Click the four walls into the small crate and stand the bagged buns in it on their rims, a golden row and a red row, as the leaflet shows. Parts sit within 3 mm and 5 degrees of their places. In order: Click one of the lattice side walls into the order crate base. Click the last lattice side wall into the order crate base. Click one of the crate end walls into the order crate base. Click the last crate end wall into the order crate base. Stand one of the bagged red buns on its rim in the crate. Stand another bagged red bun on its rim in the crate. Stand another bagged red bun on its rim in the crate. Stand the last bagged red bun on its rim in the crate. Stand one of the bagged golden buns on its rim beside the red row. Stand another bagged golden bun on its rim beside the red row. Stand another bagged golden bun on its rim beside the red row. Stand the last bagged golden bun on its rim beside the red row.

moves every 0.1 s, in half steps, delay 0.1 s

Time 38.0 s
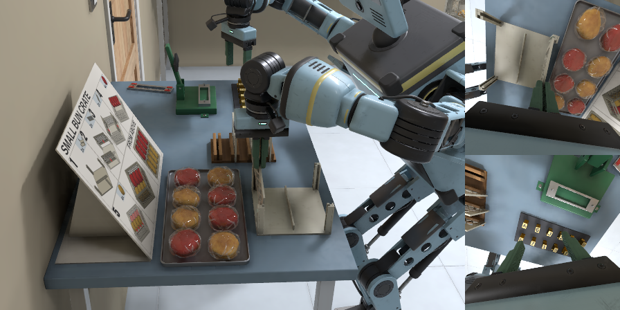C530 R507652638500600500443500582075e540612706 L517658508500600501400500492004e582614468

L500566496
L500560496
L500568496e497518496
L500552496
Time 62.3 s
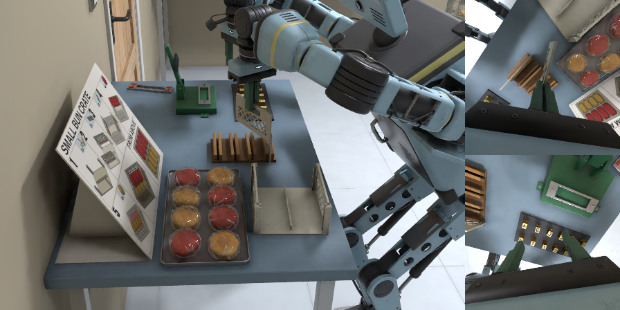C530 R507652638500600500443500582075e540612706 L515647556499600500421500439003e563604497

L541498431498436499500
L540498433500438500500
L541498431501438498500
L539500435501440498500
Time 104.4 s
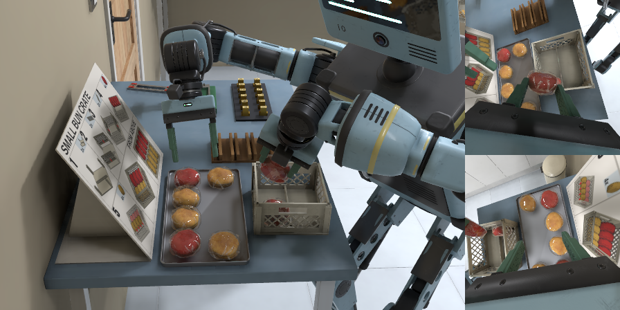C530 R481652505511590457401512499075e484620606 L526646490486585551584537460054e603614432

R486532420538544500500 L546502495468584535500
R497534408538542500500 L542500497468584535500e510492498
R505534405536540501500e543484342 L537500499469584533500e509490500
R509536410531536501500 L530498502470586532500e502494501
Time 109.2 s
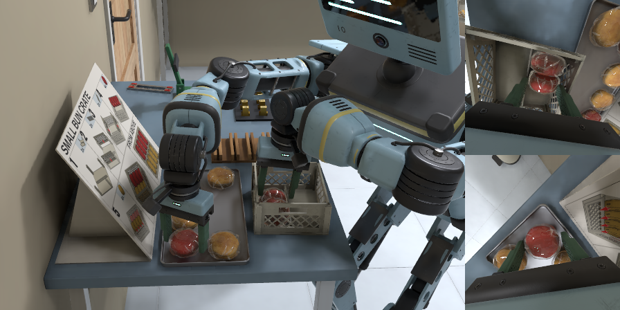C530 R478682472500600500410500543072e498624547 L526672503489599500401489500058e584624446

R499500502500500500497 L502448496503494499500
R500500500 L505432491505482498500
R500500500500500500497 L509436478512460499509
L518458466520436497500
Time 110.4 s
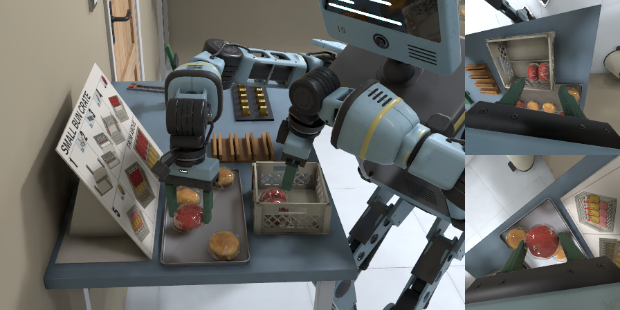C530 R482667476501599487405504530064e492616559 L531650488489596525475522406067e600616433

R545470548459458496500 L482488495528416468500
R544470550459456496497 L479488498529414466500
R541472551458456498500 L473488499529414466500
R543470552458456498500 L472488501532416465500
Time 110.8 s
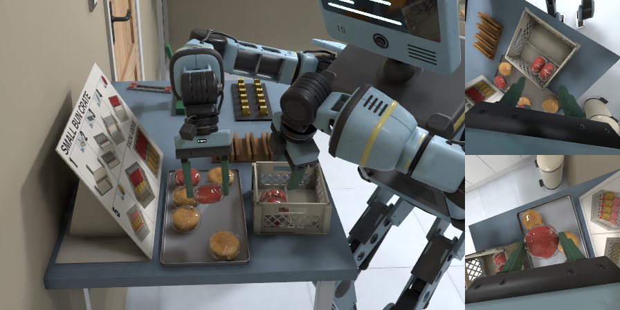C530 R491660486510591460401510497064e484619585 L528647487491592539542539418067e600616433

R545470551459456496500e496536597 L470488505532416465500e504492500
R545472548461458497500 L469486504532416465500
R540480539465464497500 L469486504532416465500
R532498517477474497500 L468488501533416463500
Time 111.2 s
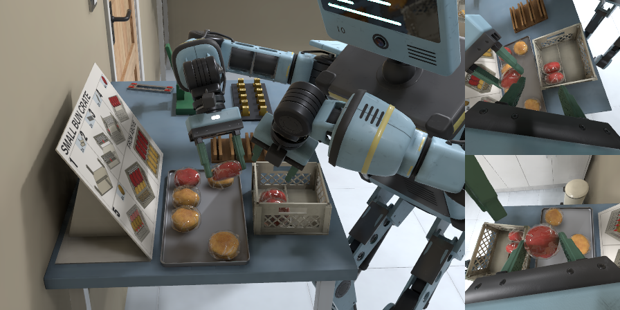C530 R500653497527575440407504464064e483627606 L521644488485583553589534471067e601615433

R525512495486486497500 L469488499530422464500
R515514488494494499500 L471494503527432471500
R507510490 L474506511521446477500
L477524522513466484500
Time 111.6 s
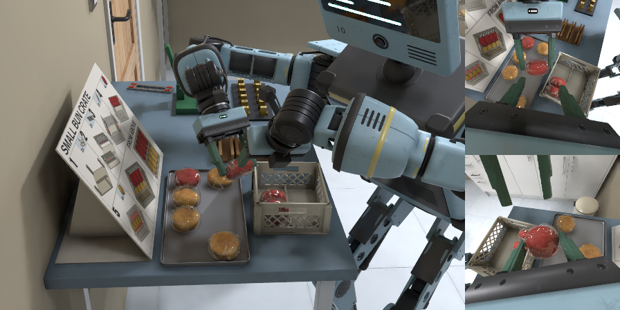C530 R506654498536567435412500452064e483632610 L514642488472576559594509532067e602613433

L479536527506482492500
L482534525
L488522519
L494510511
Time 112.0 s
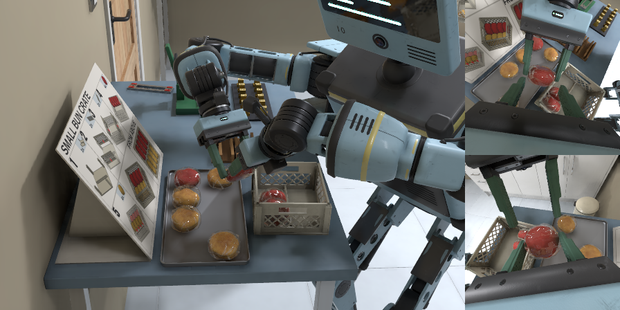C530 R506655498536567435412500452064e483632610 L510648493468574559588500548067e600614434

L498504504
hold
hold
hold
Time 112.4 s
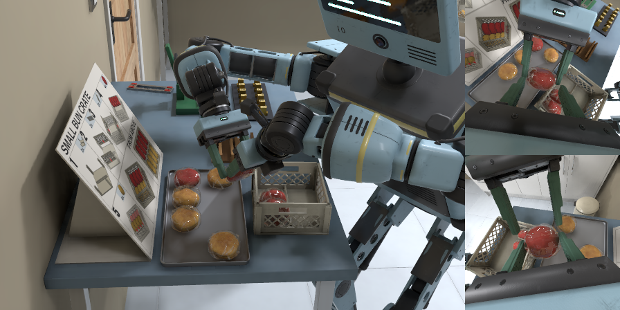C530 R506655498536567435412500452064e483632610 L509650495468574559588500548067e599614435

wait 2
L495504502
L491508504
L492510507
L494508506
L498504504
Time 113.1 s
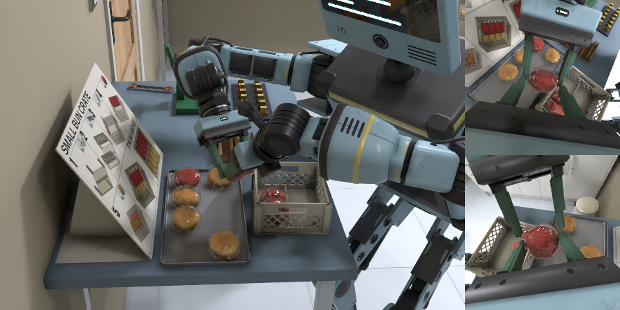C530 R506655498536567435412500452064e483632610 L508651495468574559588500548067e597615436

hold
L500500500499498502497
hold
L500500500500500500497
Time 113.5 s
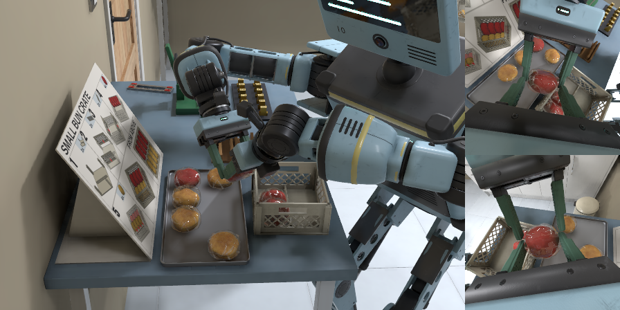C530 R506655498536567435412500452064e483632610 L507652496467574558587500549064e597615436

hold
L500500500500500500497
hold
L500498500500500500497
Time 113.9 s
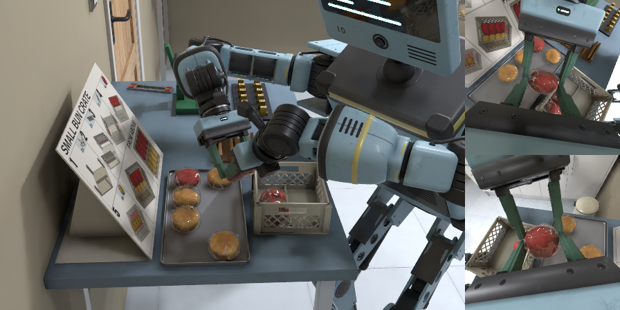C530 R506655498536567435412500452064e483632610 L507652496467574558587501549058e597615436

hold
L500500500500500500497
hold
L500500500500500500497
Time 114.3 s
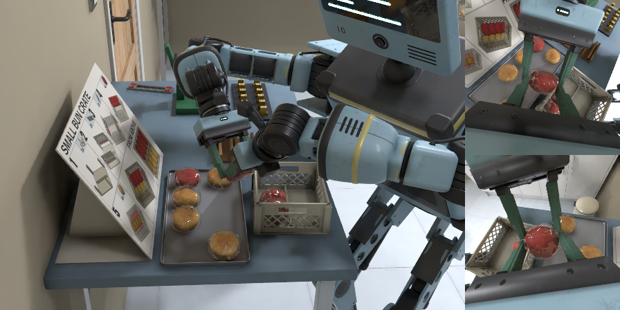C530 R506655498536567435412500452064e483632610 L507651496467574558587501549054e597615436

hold
L500500500500500500497
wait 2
R502500501500500500511
hold
R500500500
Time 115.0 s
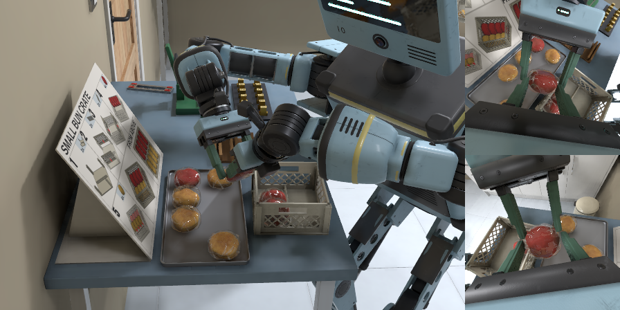C530 R506655498536567435412500452075e483632610 L507651496467574558587501549053e597615436

hold
R495496504 L503494495
R493486514 L507482486
R479476532504504500500 L514472482495510504500
R461472556512512499500 L519468485489526512500
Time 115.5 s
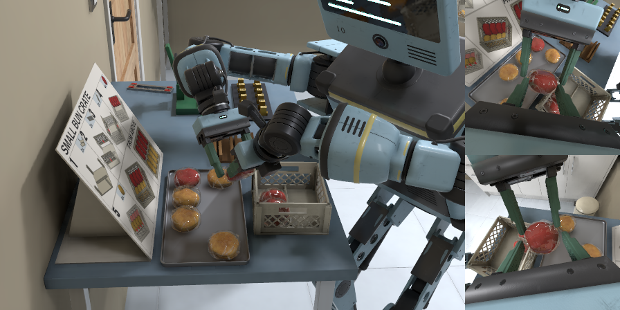C530 R506654499536567435412500452075e483632611 L508650494467574558587501549053e598614435

R442486576522526498500 L521476495480544521500
R426510585534538500500e518482552 L518492509469562529500
R419526584543546500500e516478538 L515502519463572535500
R421530576546550499500 L517502520462578537500
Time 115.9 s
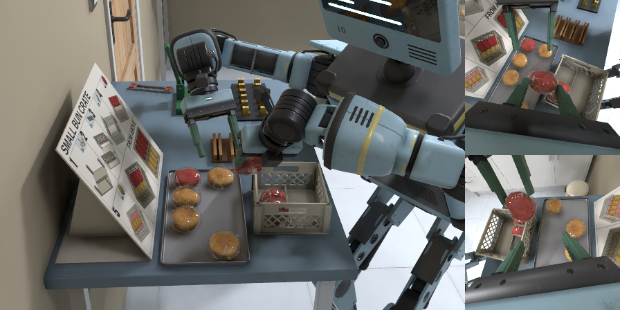C530 R494651514525577441405507469075e486629621 L512645493474579556596520517053e598613436

R433530566546550499500 L517504518462580537500e484494517
R448526552545550501500 L515496519462580538500
R465530536545550501500 L515502519462582537500
R478528520546550499500 L512502520466582534500
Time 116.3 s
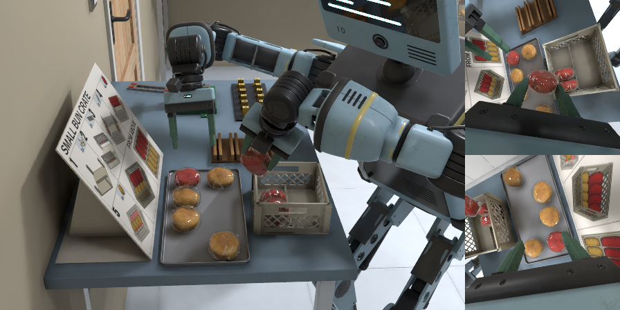C530 R479657529508593463401512509075e488625623 L516645498481587545578541454053e594612439

R487530511544550498500 L512504520467584532500
R494532508540546501500 L515502519469586529500
R499534506531532501500 L515500519470588527500
R498536504516516499500 L514500521470588523500
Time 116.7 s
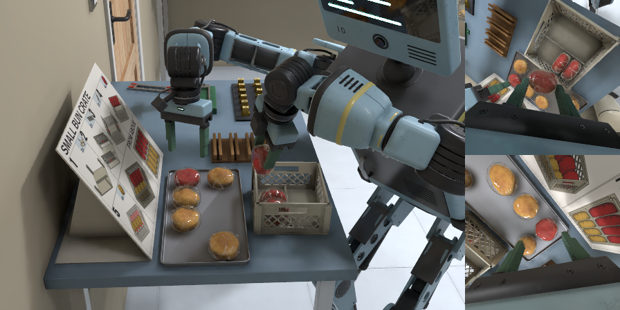C530 R476664532500600493412504547075e485621612 L519646502484593534522537410053e591612443

R499530502 L515502524471590521500
L514500525471590516500e482490525
L516500522472590515500e482488526
L515498519471590512500e483490527
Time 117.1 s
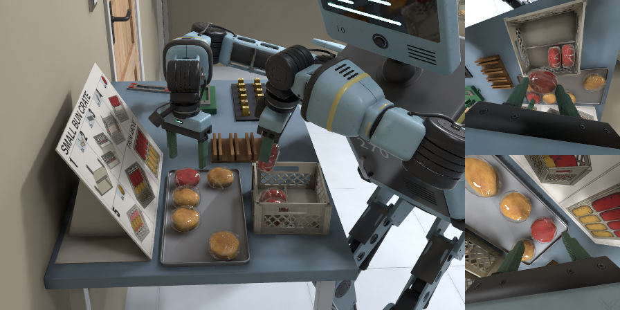C530 R476670533501600500415500553075e484622609 L522646507488597522454514412053e587611448

L515500519472590510500e483492527
L512498520472588510500
L511502517476578507500
L508512511481562506500
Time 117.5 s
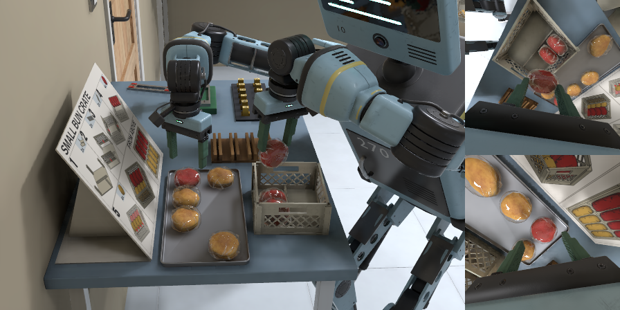C530 R476669533500600500415500553075e484622609 L525646511490599508409494460053e583609453

L505522507486546504500
L503528504491530500497
L500522500496516500500
L500512500
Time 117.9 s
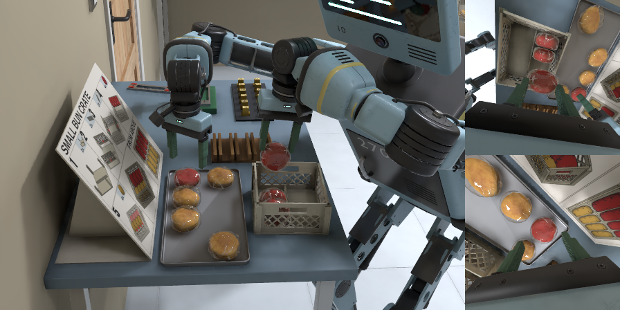C530 R476669533500600500415500553075e484622609 L526650513489599501401489497053e581611455

hold
L500500500500500500500
hold
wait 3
R496514500500496500500 L502516501
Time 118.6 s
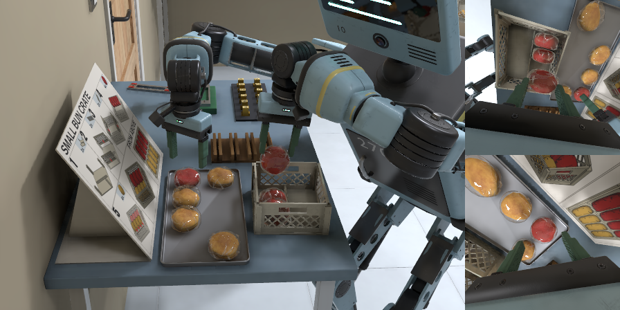C530 R476669533500600500415500553075e484622609 L526651513488599500401488500053e581611455

R493528501500490500500 L503534504
R495536502500490500500 L503546504
R497540501500492500500 L502548505
R498538499 L501546503
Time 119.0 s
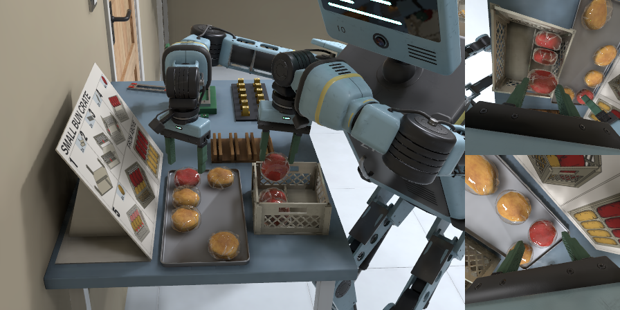C530 R475674533500600500413500549075e484624610 L527658514488599500401488500053e580615454

R499534497 L499542502
R501524498 L498540499
R500514500e500500500 L498534499
R500506500e502492501 L497526496
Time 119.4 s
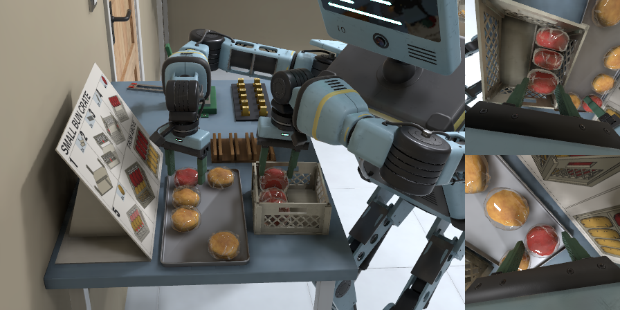C530 R475682533501600500412500547075e484627609 L526667514488599500401488500053e579620453

Re499496502 L498522495e501506498
L500514496
L499506497
L501506498
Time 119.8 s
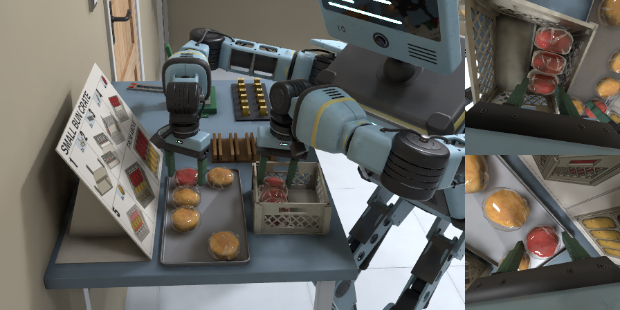C530 R475682533500600500412500547075e484626609 L526672513488599500401488500053e579621452

L500502500
hold
hold
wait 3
L500500500498500499504
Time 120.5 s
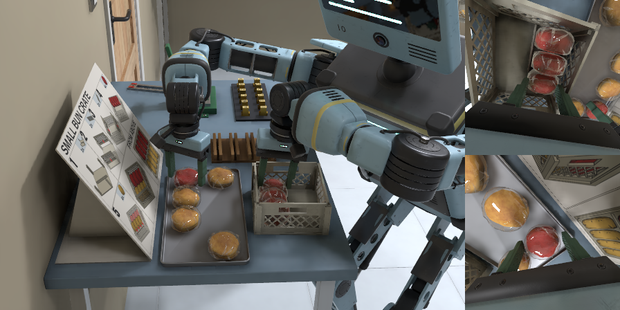C530 R475682533500600500412500547075e484627609 L526673513488599500401488500053e579622452

hold
R500500500500500500497 L500496500500500500500
L500490500
R500500500500500500497 L502480501
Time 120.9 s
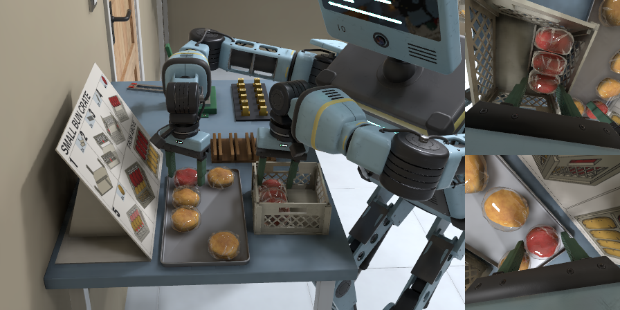C530 R475682533500600500412500547072e484627609 L526672513489599500401489500057e579621452

L502466501
R500500500500500500497 L498450499503494499500
L497434496505482498500
R500500500500500500497 L496440491512462495510
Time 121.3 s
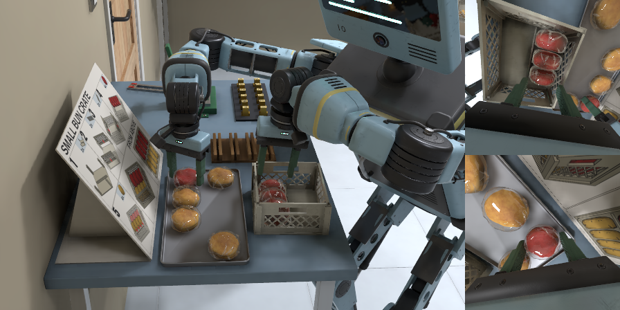C530 R475682533500600500412500547066e484627609 L526663513489599501401489496057e580618453

L493464483520436492500
R500492500500500500497 L491484479525418491500
R500476500 L491488479528412490500
R505454496497496501497 L489484478528410490500
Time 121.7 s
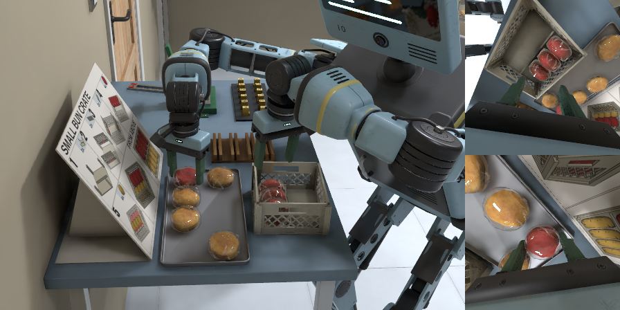C530 R475681533500600500412500547064e484626610 L524656509492599512415499447067e582615450

R511430488490490502500 L489484478526408489500e525494475
R523428474479480500500 L487486477528408485500e525492475
R536446462469466499497 L487484477529408484500e524496476
R543462453462458498500e504502518 L485484476528408481500
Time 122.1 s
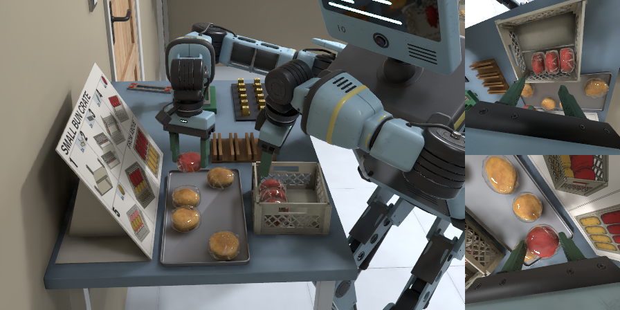C530 R478667529500599489407505536064e485623611 L522652504488596526469521407067e587615445

R547472450460456499500 L487488477528410476500
R548468448457456500500 L487484477529412475500
R549474449458456498500 L489486478531414471500
R549472449458456498500 L489484478532414469500
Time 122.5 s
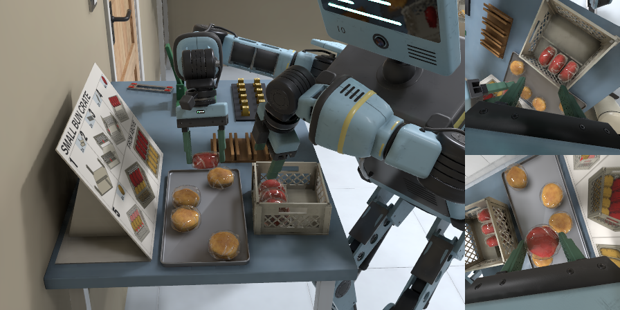C530 R489661518509592461401510501064e485625615 L519649499484591537538540417067e592614440

R549470449458456498500 L488484476534416466500
R549470451460456499500 L488484476535418464500
R550472452460458499500e496516491 L488484476537418461500
R544484455467466498500 L487484477538420462500
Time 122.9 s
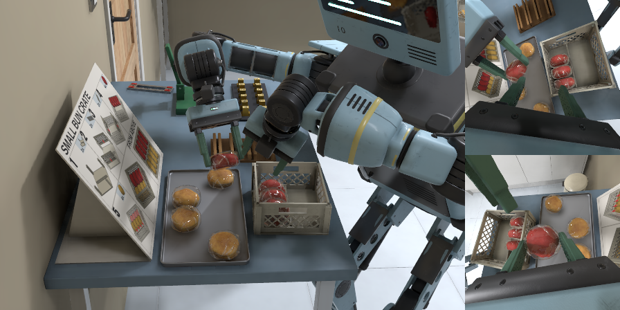C530 R499654507526576441406506465064e484630615 L516646494480585549587538469067e596614437

R537502461478478499500 L487484477538422462500
R524514467489488499500 L488488480535428464500
R513514480 L487492486529438470500
R505510491 L484508501523454478500
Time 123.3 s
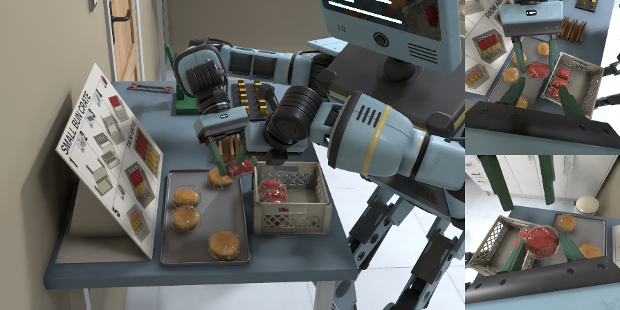C530 R506655499536567435413500451064e483633610 L514643490472577557595512530067e600613434

L480526517514472487500
L482536526506486494500
L484534526
L491522518
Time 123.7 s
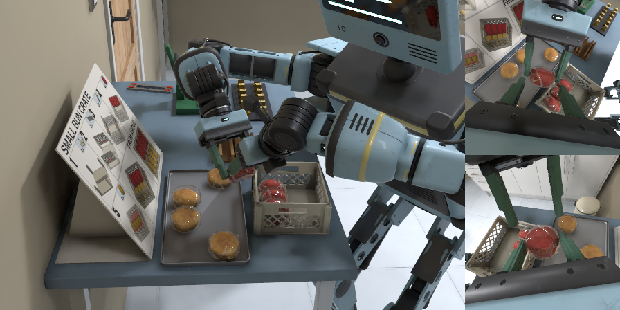C530 R507655498536567435413500451064e483633609 L510648493468575558588500548067e600614434

L496510507
hold
L500500500
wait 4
L498506504
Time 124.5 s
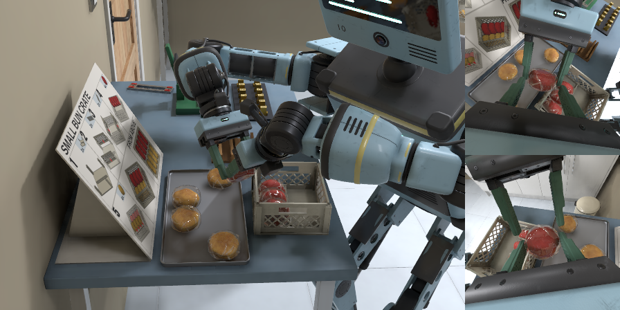C530 R507655498536567435413500452064e483633609 L509650495468575558588500548067e598615435

L494512506503500499500
L494514506
L494508506
L498504504
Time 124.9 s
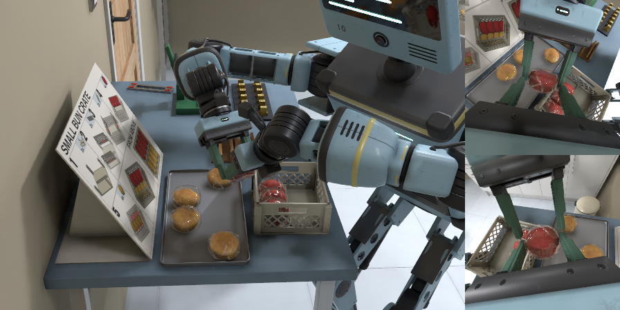C530 R507655498536567435413500452064e483633609 L508652496468574559588499548067e597617435

hold
L500500500500500500497
hold
L500500500500500500497
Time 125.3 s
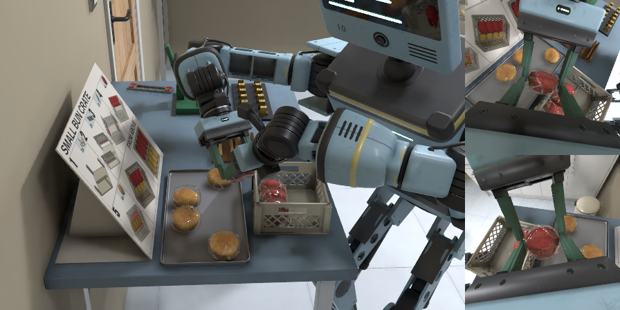C530 R507655498536567435413500452064e483633609 L508653496468574559588499548064e597617435

hold
L500500500500500500497
hold
L500500500500500500497
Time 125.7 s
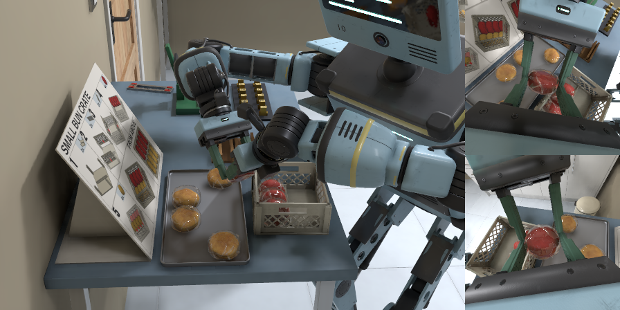C530 R507655498536567435413500452064e483633609 L508653496468574559588499548058e597617435

hold
L500500500500500500497
hold
L500500500500500500497
L500500500500500500497
L500500500500500500497
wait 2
R500500500500500500511
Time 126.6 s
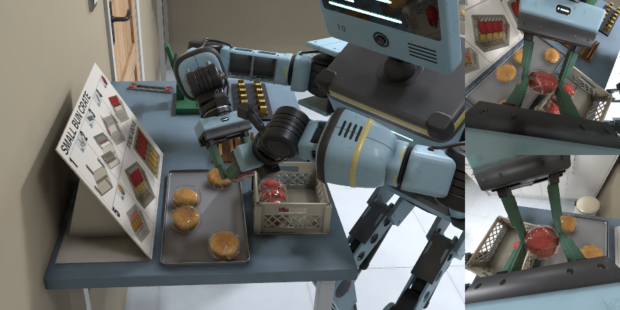C530 R507655498536567435413500452064e483633609 L508653497468574559588499548054e597617435

hold
hold
hold
R497494505 L503494495
R492484516 L507482486
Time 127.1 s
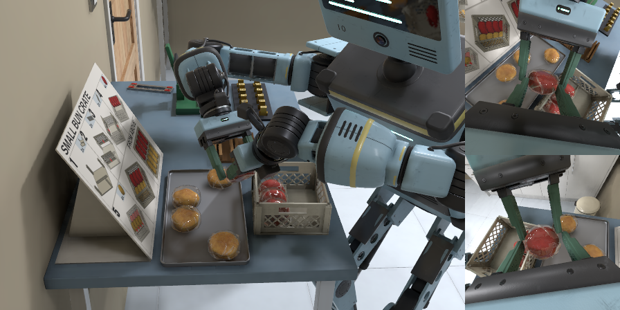C530 R507655498536567435413500452075e483633609 L508653497468574559588499548054e597617435

R474474532504506500500 L516472479495510504500
R451466549512514499500 L526470480489526512500
R430474556522526501500 L532476487483546520500
R416496555534540500500e509470521 L532490499474564527500
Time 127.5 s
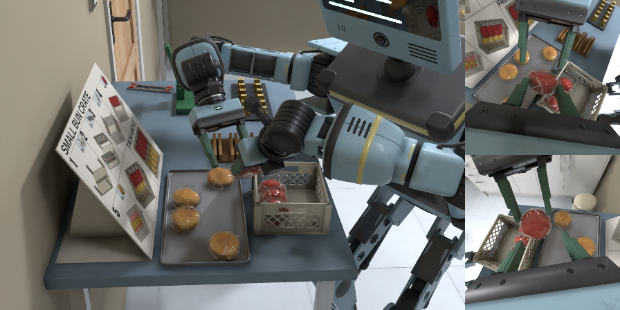C530 R501650505533570436410502456075e484631615 L511648493470575559592505540054e599616434

R413514545543548500500e504466500 L533502506470576532500
R421520530546550499500 L534504509469582533500
R438524506546550499500 L534502509468584535500
R458528478546550499500 L532502508470584536500
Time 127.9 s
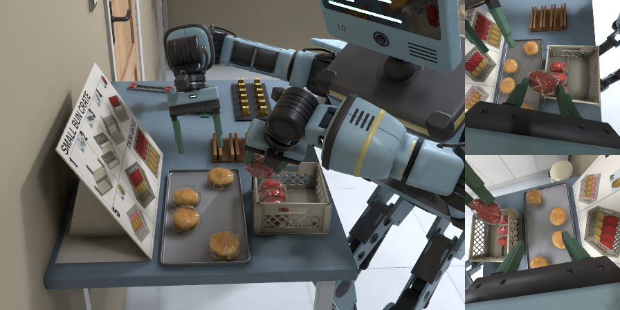C530 R483651515515586451401511490075e485625615 L518647493484582555594530484054e598617434

R477534449546550499500 L532502508470584536500
R490540425545552501500 L529502509468582535500
R500544414542548502500e515470347 L527500510468584535500e498486508
R508548416538544500500 L523500512471584534500e498486508
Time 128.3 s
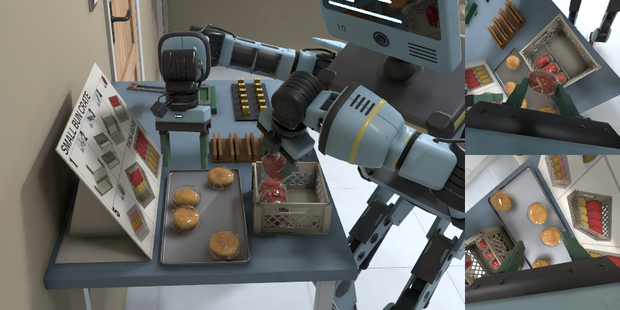C530 R477658505503598479405509531075e484618592 L525647495491590542554540426054e596616436

R509546439529532502500 L521500516472584532500
R507542470515516501500 L517498520471586530500
R502530492 L513500527472588528500
L509500534473588526500
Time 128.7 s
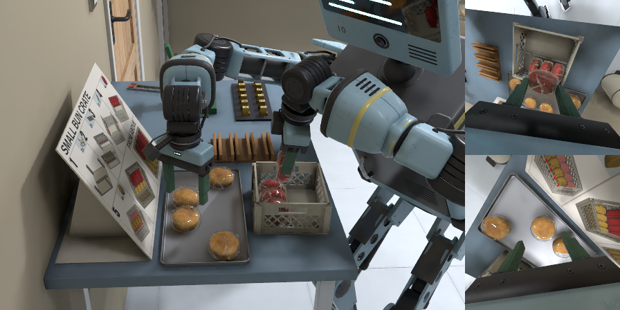C530 R478668493501600500415500553075e488618569 L530647498490596527488525404054e594614438

L502500544473588522500
L493498555471590516500
L485496567472590510500
L482496572474588507500e450480573
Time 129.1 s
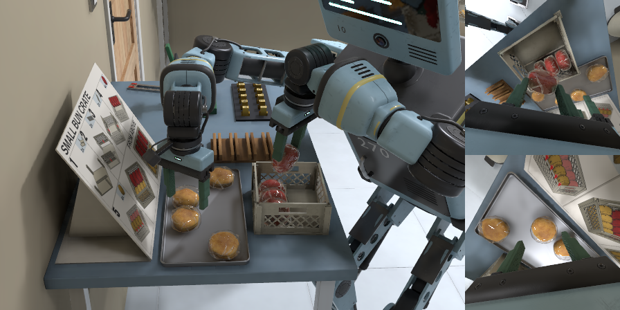C530 R478669492500600500415500553075e488618569 L530647508487598513427500432054e588613445

L482502563478578504500
L485512546480562503500
L488522527486546501500
R500500500 L494526511491530500500
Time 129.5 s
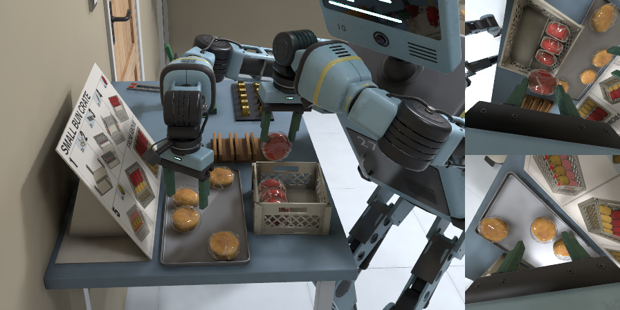C530 R478669493500600500415500553075e488618569 L527648521488599503402489484054e578610460

L499524502496516500500
hold
L500502500
hold
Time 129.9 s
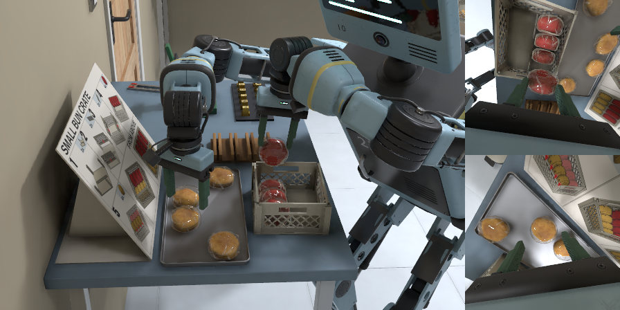C530 R478670493500600500415500553075e488618569 L526652523489599500401489500054e577612461

hold
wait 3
R500506500500492500500 L503516499
R498512499500482500500 L503532499
R496518500500474500500 L504540502
